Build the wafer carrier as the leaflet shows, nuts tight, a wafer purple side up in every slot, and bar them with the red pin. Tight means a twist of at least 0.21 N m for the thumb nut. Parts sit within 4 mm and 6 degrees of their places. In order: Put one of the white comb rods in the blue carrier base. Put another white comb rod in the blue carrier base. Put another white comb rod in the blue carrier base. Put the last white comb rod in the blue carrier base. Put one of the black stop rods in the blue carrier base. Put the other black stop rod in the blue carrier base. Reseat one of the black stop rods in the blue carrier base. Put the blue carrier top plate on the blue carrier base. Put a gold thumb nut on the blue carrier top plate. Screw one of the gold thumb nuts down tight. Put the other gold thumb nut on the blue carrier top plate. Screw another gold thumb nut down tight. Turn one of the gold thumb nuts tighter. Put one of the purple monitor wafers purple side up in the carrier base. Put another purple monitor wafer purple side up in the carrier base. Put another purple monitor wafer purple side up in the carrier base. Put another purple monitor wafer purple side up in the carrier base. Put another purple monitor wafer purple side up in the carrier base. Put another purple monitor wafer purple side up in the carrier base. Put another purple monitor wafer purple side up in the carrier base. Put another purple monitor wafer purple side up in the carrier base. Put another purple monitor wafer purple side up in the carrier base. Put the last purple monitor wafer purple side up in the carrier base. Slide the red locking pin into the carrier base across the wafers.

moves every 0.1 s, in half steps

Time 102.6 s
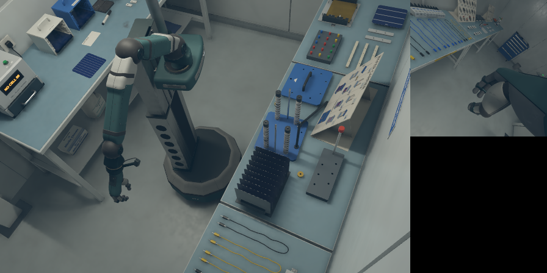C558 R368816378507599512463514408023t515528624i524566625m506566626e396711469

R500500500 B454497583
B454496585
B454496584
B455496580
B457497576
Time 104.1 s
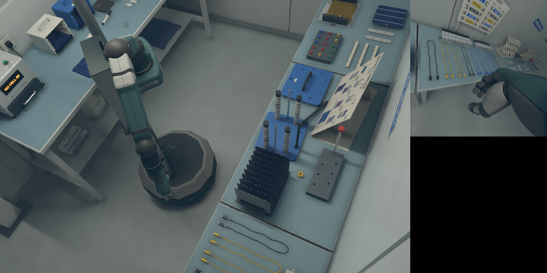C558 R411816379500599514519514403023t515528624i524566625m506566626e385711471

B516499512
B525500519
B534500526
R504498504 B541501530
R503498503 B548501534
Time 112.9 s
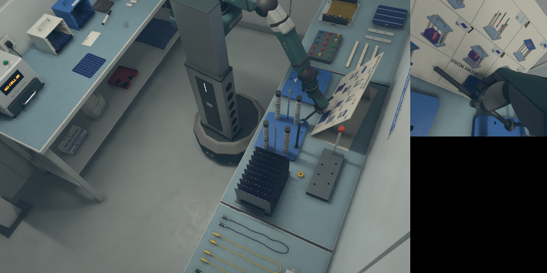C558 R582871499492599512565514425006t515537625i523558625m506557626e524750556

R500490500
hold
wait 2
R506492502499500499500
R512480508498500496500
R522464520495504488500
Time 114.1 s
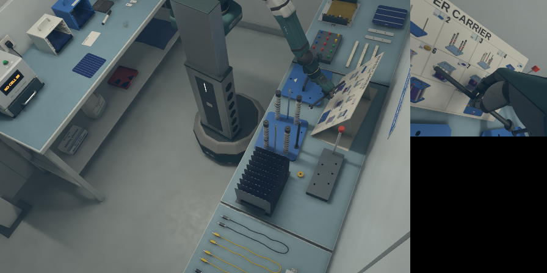C558 R592855509515599504560495420006t515537625i523558625m506557626e525733565

R522436554499514465500
R519438551502514464500
R516442551505512464500
R512446550506512466500
R510448549508510464500
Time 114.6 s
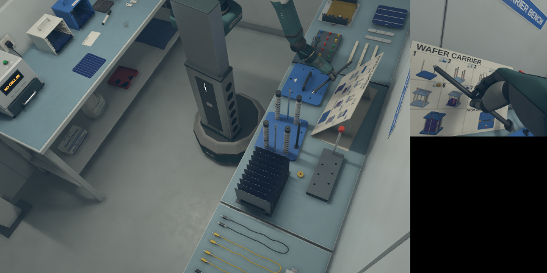C558 R598838522545589501545478413006t515537625i523558625m506557626e524722573

R509448548509510463500
R509448548511510464500
R509452548512508465500
R507452546512506465500t502521492i499491497m499487493
R506456545513506464500
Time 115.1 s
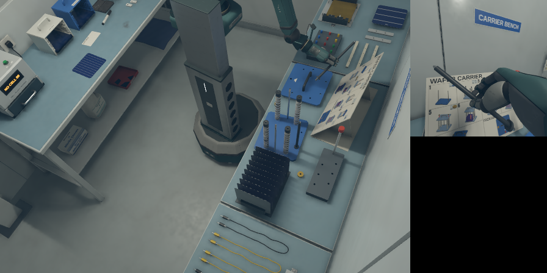C558 R601823535573568503528474408006t515537625i523558625m506557626e523716578

R505456542513504464500
R505458542515502465500
R508460542518502465500
R507462541518500465500
R507464541518498465500
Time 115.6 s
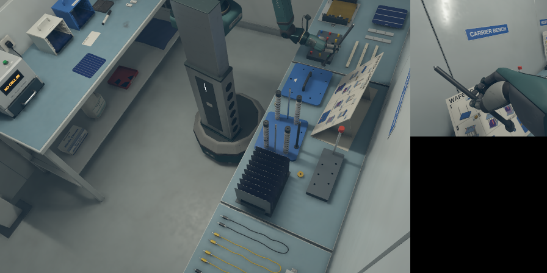C558 R603811545591541508518480404006t515537625i524558625m506557626e524715583

R508464539519498466500
R509466538519496466500
R512468538518494468500
R514470536518494468500
R515472535519492469500
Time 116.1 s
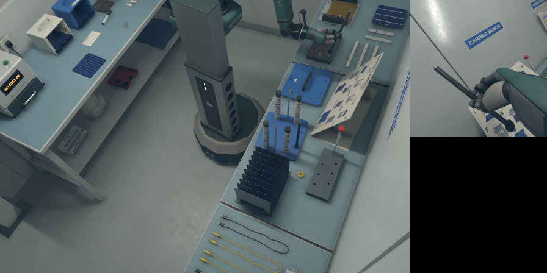C558 R606801555598510516517490402006t515537625i524558625m506557626e528716586

R515476532520492472500
R516482527516492476500
R513490522510494482500
R511494515506496490500
hold
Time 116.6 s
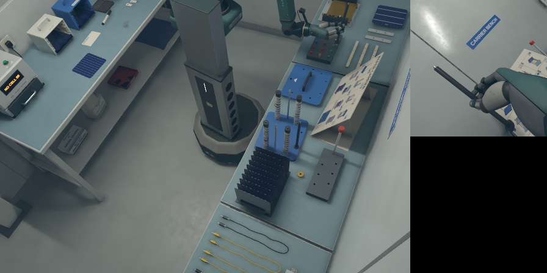C558 R609796561597490522521499402006t515537625i524558625m506557626e531720588

Rt501520492
R499500501500500500500
hold
B499500500
B492500505
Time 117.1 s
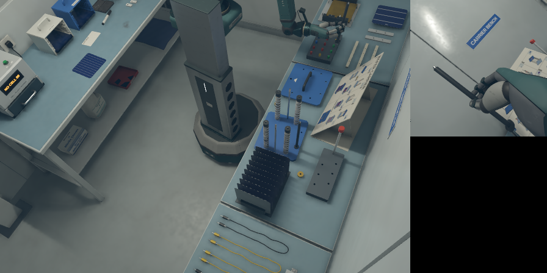C558 R609796562597490522522499402006t515536625i524558625m506556625e531720588

B479500514
B464499524
R496498496 B452499533
B443498538
B439498541
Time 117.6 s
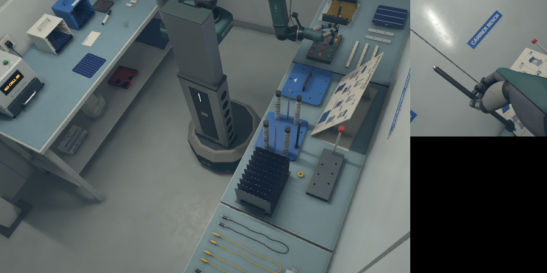C558 R600796559594490532532499405006t515536625i524558625m506556625e522720579

B439498541
B444498537
B453498531
B465499522
B481499511
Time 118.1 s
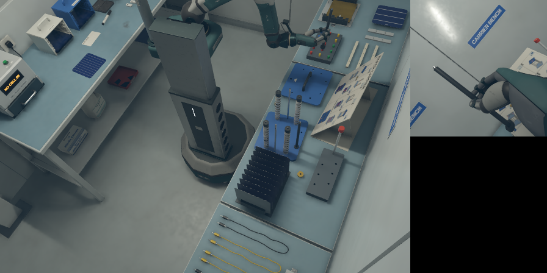C558 R591796555590489542542499409006t515536625i524558625m506556625e510720565

R503502503 B490500500
B486500486
R500500500 B471500471
R496498489 B456501458
R495496488 B446502447
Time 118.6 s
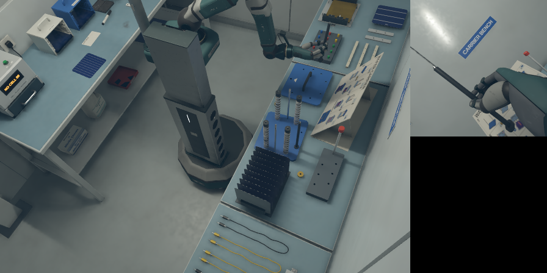C558 R583796529594489534534499406006t515536625i524558625m506556625e504720549

B441503442
B441503444
R499500501 B446502449
B456502459
B470501471
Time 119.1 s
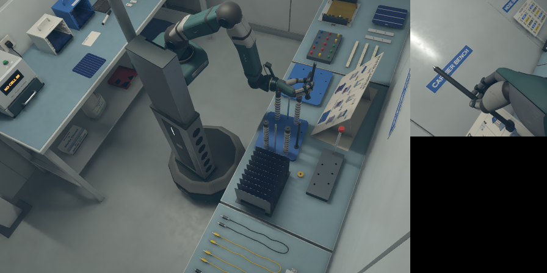C558 R560796479598489516517499401006t515536625i524558625m506556625e486720512

B486500487
R503500508
R503500505
hold
hold
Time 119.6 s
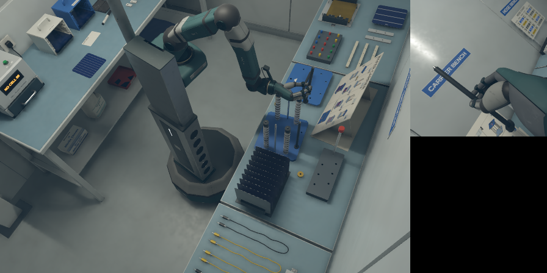C558 R559796477598489516516499401006t515536625i524558625m506556625e483720508

hold
hold
R501510501
R499522499
R500542500500500497500
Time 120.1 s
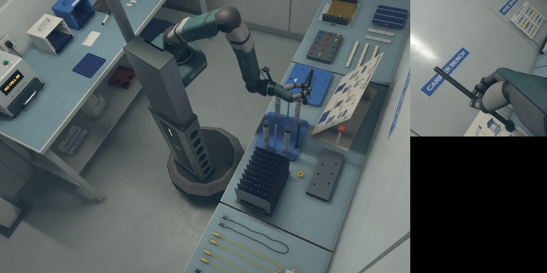C558 R559799477598489516516499401006t515536625i524558625m506556625e484721508

R500560500498500496500
R500582503498500496500
R500594500498500496500
R500600500
R499600499
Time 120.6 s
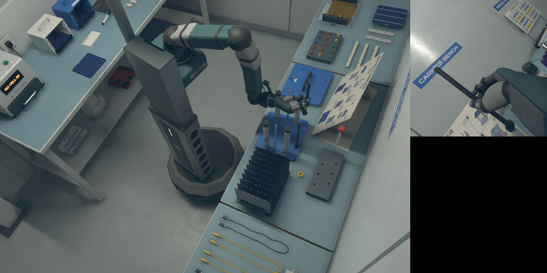C558 R559821477598486516516497401006t515536625i524558625m506556625e493742503

R497596500t500520492m499487493
R497594500
R499594499
R499592499
R499582499
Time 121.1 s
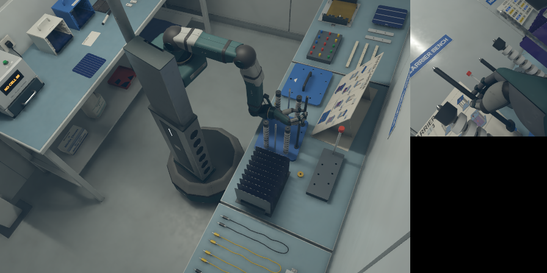C558 R559846477598486516516497401006t514536625i524557625m505556625e496767501

R499570499
R499550499
R499534499
R500522500
R500516500
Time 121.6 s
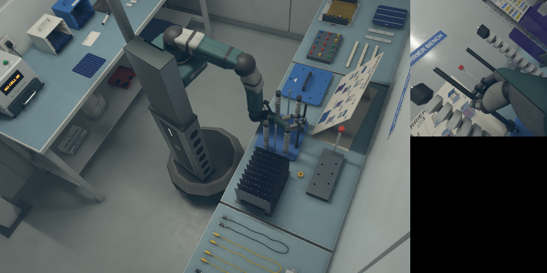C558 R559857477598486516516497401006t514536625i524557625m505556625e495779501

R500510500
hold
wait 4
R499500499
R499502499
hold
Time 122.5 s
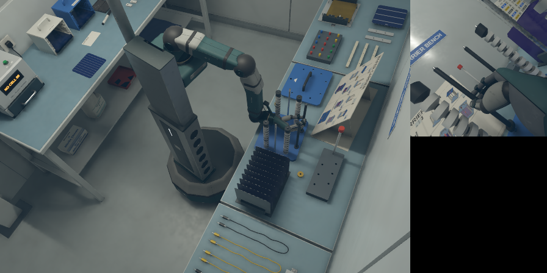C558 R559858477598487516516497401006t514536625i524557625m505556625e495780501

R500502500
R499504501
hold
R500504500
hold
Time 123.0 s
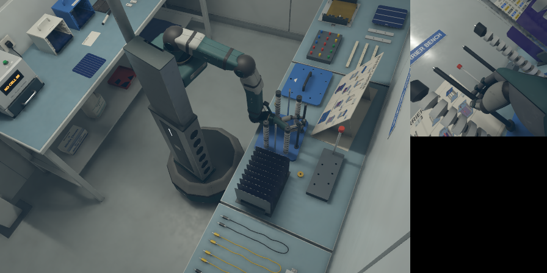C558 R559859477598487516516497401006t514536625i524557625m505556625e495781502

R500504500
R500506500
R500508500
R500508500
R500508500
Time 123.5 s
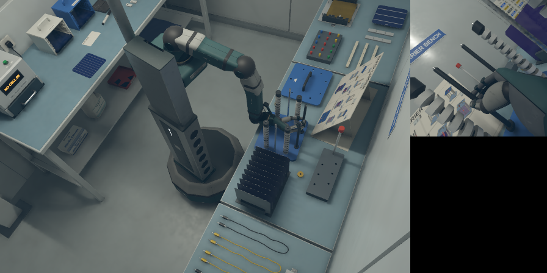C558 R559860477598486516516497401006t514536625i524557625m505556625e495783502

R499508499
R499506499
hold
R500502500
hold
Ri498491496
R500502500500500500500t500510497i499495498m500493497
Rt499500500i501500500m500499500
Rt500498500i500502500m500502500
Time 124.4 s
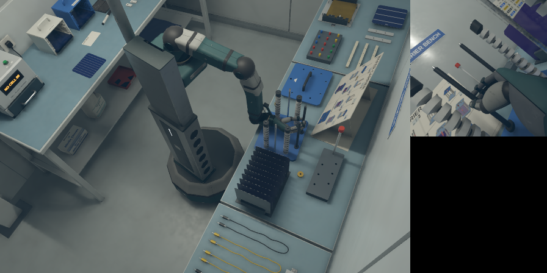C558 R559861477598486516516497401007t515535625i524558625m505556625e495784502

Rt500497500i500504500m500504500
Rt500493499i500509500m500509499
Ri500508500
Ri500504500m501505500
Rt501499500
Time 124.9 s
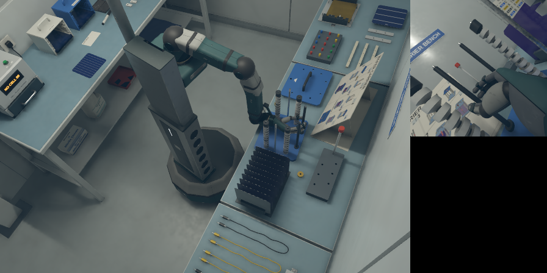C558 R559862477598486516516497401024t514527624i524567625m505565625e495785502

R493496499
R480492498500502500500
R470474498500504500500
R467448501
R472420502
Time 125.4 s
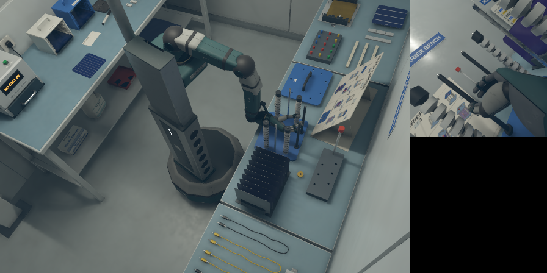C558 R554856476598487514514497401023t515528624i524566625m506566625e495778500

R476402506
R481392507
R482390508500500497500
R485394508
R488408508
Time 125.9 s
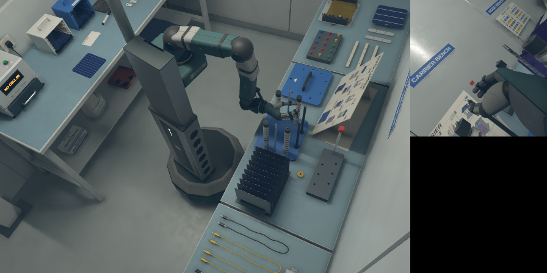C558 R548830478598486513513498401023t515528624i524566625m506566625e494752500

R494430510500500503500
R504456517498498509500
R516476525497496519500t500496500i500503500m500504500
R526488534495492527500
R531494541495490533500t500497500
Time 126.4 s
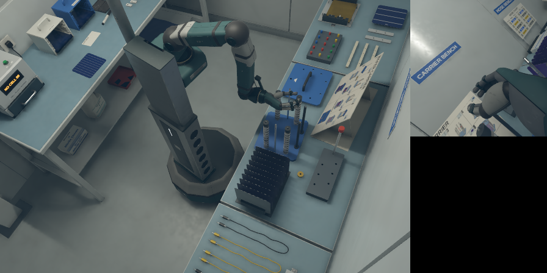C558 R550819483599499516516497401029t515525624i524568625m506569625e490735504

R532498545492488536500
R532500545492488536500
R531502543492486536500
R531506543492486536500
R529508542492484536500
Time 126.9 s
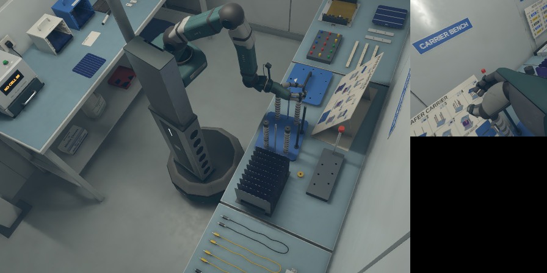C558 R558821494592531526527498404030t515524624i524569625m506570625e487721514

R531510543492484536500
R529514542492482536500
R528516541491482535500
R528518541491480535500
R527520542491480535500
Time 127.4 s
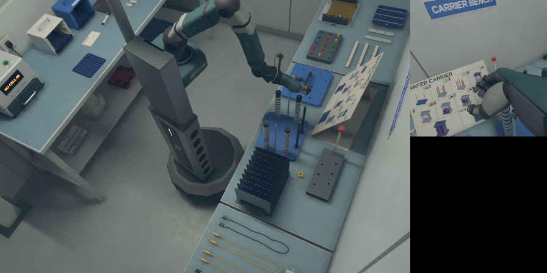C558 R565826505573559535542502409030t515524624i524569625m506570625e484714521

R527522542492480533500
R525526541492480533500
R525528541492478533500
R525530541492478533500
R525532544493478532500
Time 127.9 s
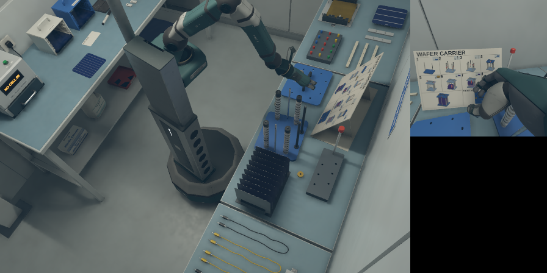C558 R571834516545579541556511418030t515524624i524569625m506570625e486715526

R524534542492478530500
R524538542492476530500
R522538541495476530500
R521540545495476530500
R521542545495476530500
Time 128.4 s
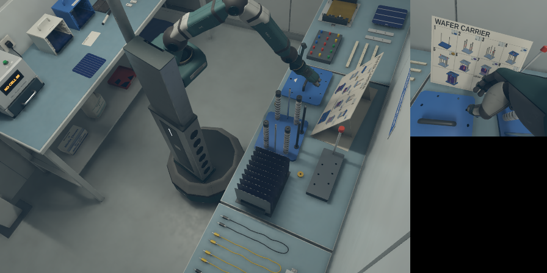C558 R576844527513589543568524430030t515524624i524569625m506570625e492723530

R521544545495476530500
R520546544496476529500
R520546547496476529500
R519546548496474529500
R519548548498474530500
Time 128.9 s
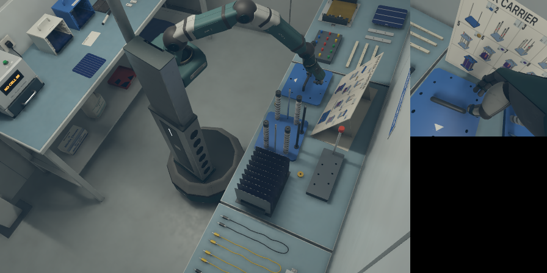C558 R580856538479590539573541445030t515524624i524569625m506570625e501739536

R519550548498476530500
R517552550499476528500
R514550547499476526500
R510544541498480520500
R502536528499486513500
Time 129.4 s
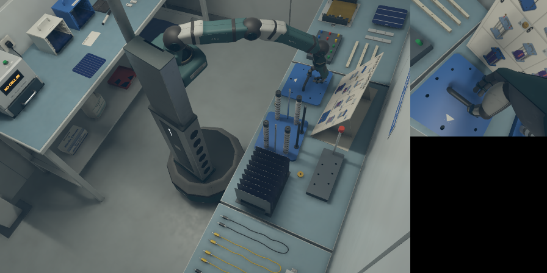C558 R582867549452582531571557459030t515524624i524569625m506570625e506770542

R493526517
R491516508
R495506503500500500500
hold
hold
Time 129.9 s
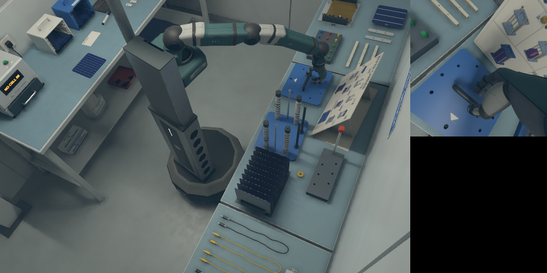C558 R581873552447580529570560462030t515524624i524569625m506570625e506776543

hold
hold
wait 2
R496508502
R492516503
R489522506500498500500
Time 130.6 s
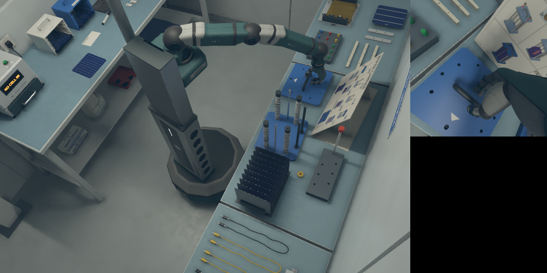C558 R580875553447580529570560462030t515524624i524569625m506570625e506776543

R488518508
R492512506
hold
hold
Rt500505500i500496500m500495500
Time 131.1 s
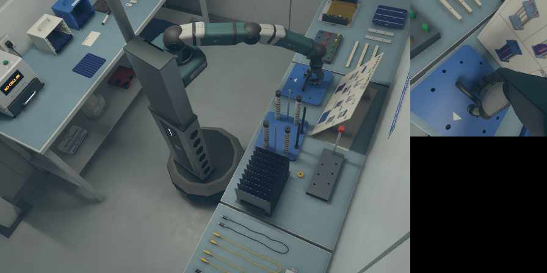C558 R578877554447580528571560463030t515524624i524569625m506570625e506776544

hold
Rt500505500m500495500
Rt500504500i500496500m500495500
Rt500504500m500495500
Rt500504500i500496500m500495500
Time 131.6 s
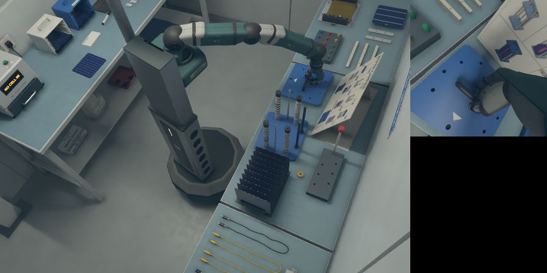C558 R578877554447580528571560463015t515532624i524563625m506561625e506776544

Rt500504500i500496500m500495500
Rt500504500i500496500m500495500
Rt500499500i500496500m500500499
Ri500496500m500500499
Rt500506499i499499500m500496499
Rt501515496i498495498m500492498
Rt502523492i498491496m499488495
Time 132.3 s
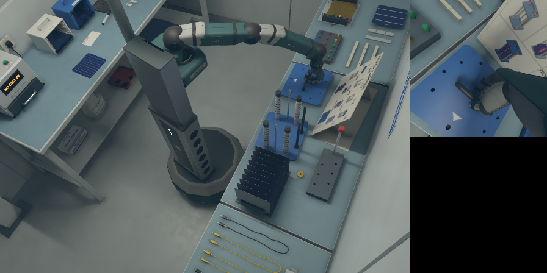C558 R578877554447580528571560463010t515534625i524558625m507558626e506776544

Rt502524491i498489496m499488494
Rm499487494
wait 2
R500488500
R500476497
R500456494
R497436492
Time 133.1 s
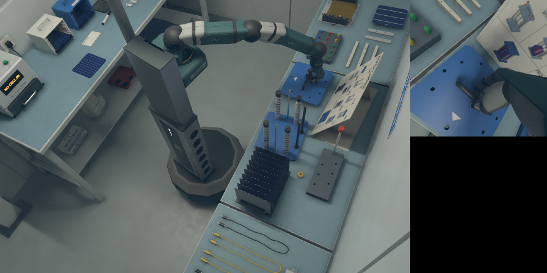C558 R578873553447580528571560463008t515535624i523558625m507558626e506771544

R492412482500498500500
R486398474500496500500
R480388469500494500500
R477386469499494501500
R476386470500492503500m499486493
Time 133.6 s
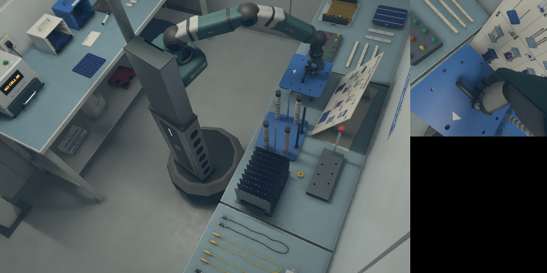C558 R574848547447580526572560465008t515535624i523558625m507558626e503744541

R474386469500490503500
R471388466500488500500
R467388465500488500500
R462394461500488503500
R462404456500488503500
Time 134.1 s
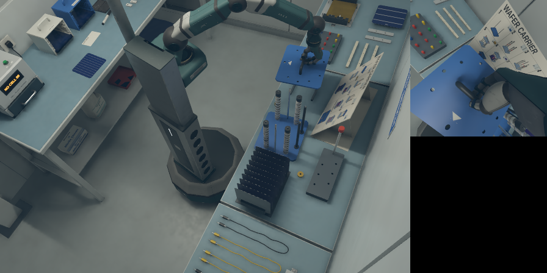C558 R566821538444580521575560472008t516535624i524558625m508558626e493722537

R466422457500490500500
R469440459500492500500m497485492
R475456465500494503500
R477466466500496503500
R475470459501496501500
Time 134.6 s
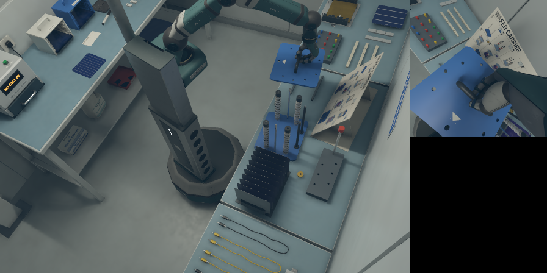C558 R559808529443580517577560477008t515535624i523558626m506558626e484712533

R470470449500496500500
R465472434
R460478422
R458486409500504500500
R457492401500506500500
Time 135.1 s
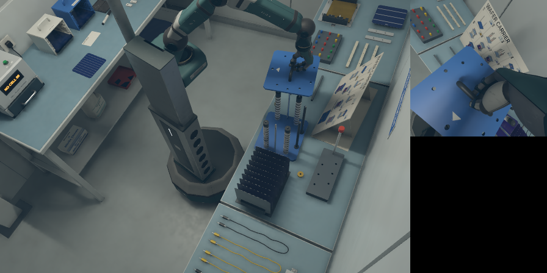C558 R549802511443580517577560477008t515535624i523558626m505558626e477706526

R458500393501508501500
R459506392501510501500
R464512396500512500500
R467516401500512500500
R474516418500510500500
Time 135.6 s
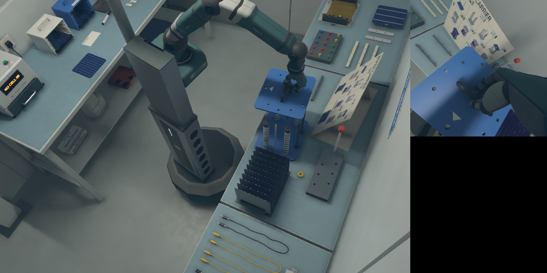C558 R538804484444580522574560470008t515535624i523558626m505558626e474706514

R482516439500508500500
R491520465t501522491i499490496
R495526488
R499524499
R500520500
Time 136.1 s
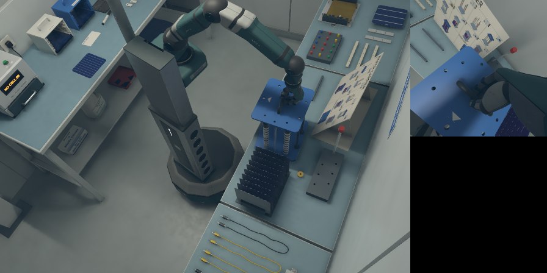C558 R536811475445580524573560468008t515535624i524559625m505558626e474710509

R500510500
hold
hold
hold
hold
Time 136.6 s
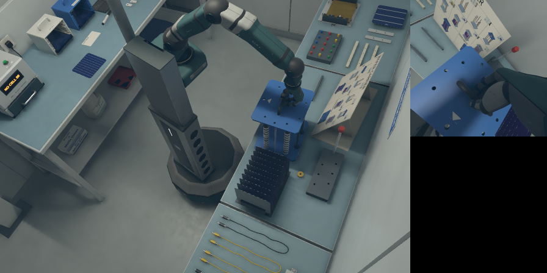C558 R535813475445580524573560468008t515536624i524559625m505558626e475711509

Rt500521492m500485492
hold
R501496501500498500500
hold
R500496503500496500500
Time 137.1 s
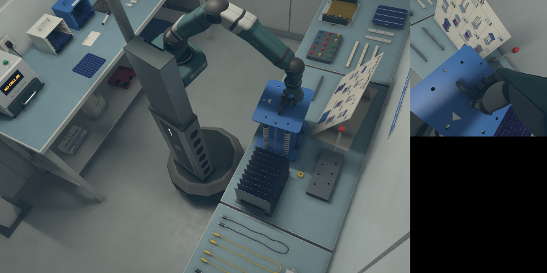C558 R536812475445580524573560468008t515535624i524558625m507558626e475711509

hold
R500496503500496500500
hold
R500498503500496500500
R499502501
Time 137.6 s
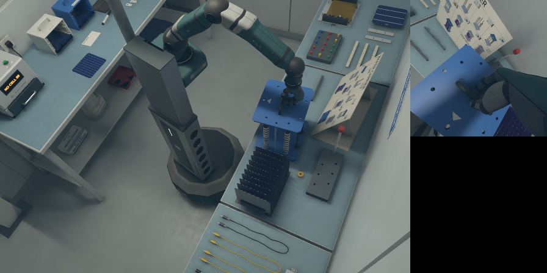C558 R536813476444580522574560471008t515535624i524558625m507558626e475711509

R500504500
R500508500
R500508500
R500510500
R500496500
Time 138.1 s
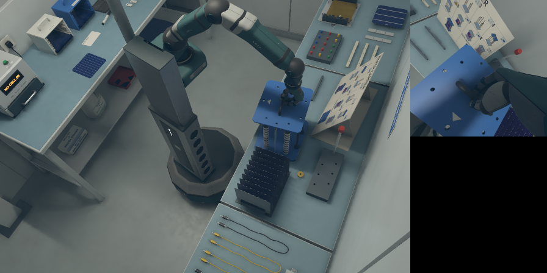C558 R536814476444580522575560471008t515534624i524557625m507557625e476711509

Rt501523491i498493497
hold
hold
hold
hold
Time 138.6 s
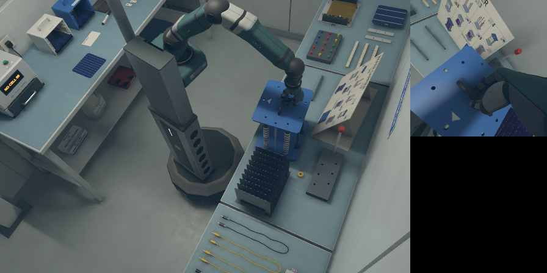C558 R536814476444580522574560471008t515535624i524558625m507557625e476711509

R500494500
R500492500
R500490500
R500492500500502500500m498485491
R499496499500504500500
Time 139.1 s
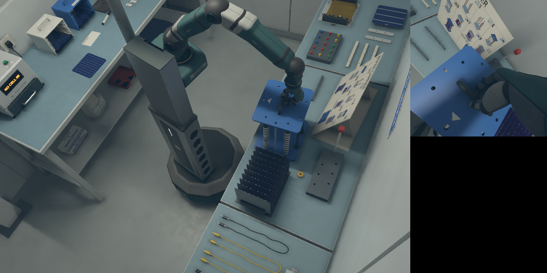C558 R536813476444580522574560471008t515535624i524558625m506557625e475711509

hold
R499500499499502499500
R500504500
R500506500
R500508500
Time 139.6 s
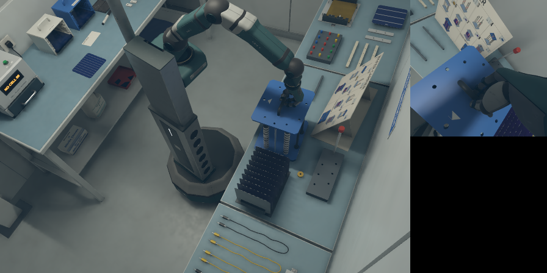C558 R536814476445580523574560469007t514535624i523558625m504557625e475711509

R500510500
R500496500
hold
Rt499507497i499492497m501491495
Rm501492496
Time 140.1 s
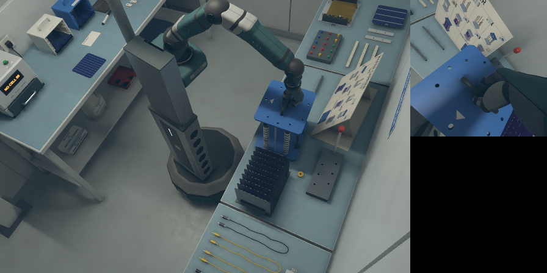C558 R536814476445580523574560469000t515546621i523555624m504550621e475711509

hold
Rt503512495i499496499m501496499
hold
R499492501m501494498
R499490501t501511495i499494499m500493497
